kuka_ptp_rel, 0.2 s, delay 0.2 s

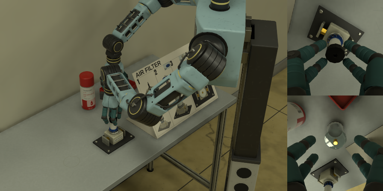R joints 75 40 -112 86 79 -59 -148, 472 -211 948, 0 0 -100, -95 -32 1, 63, tips 19 -40 131, 19 40 131, -19 40 131, -19 -40 131. L joints 40 7 -67 74 -142 87 141, 433 -6 938, 0 0 -100, 11 99 0, 28, tips 19 22 131, 19 -22 131, -19 -22 131, -19 22 131. Torso joints 912. Base. Camera 48 1472 2161, 14 -80 -59, -98 -18 1

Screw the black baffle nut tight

R: PTP_REL {A1 0.01, A2 0.04, A3 -0.01, A4 0.06, A5 -0.02, A6 0.01, A7 0.03}
R: GRIP(63.7)
L: PTP_REL {A1 -0.06, A2 -0.05, A3 -0.04, A4 -0.05, A5 -0.03, A6 0.04, A7 0.17}
